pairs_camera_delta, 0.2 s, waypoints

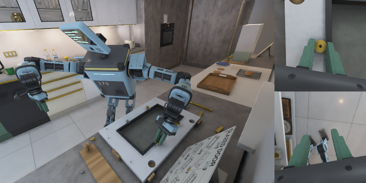R -603 116 797, 5 88 47, -89 -17 42, 40. L 113 259 647, -36 91 21, -51 -38 77, 21. Base. Camera 610, -5 -88 -47

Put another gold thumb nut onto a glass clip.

L: position x=+0 y=+0 z=+1 grip=+14 | base forward=+0 left=+0 turn_left=+0.0
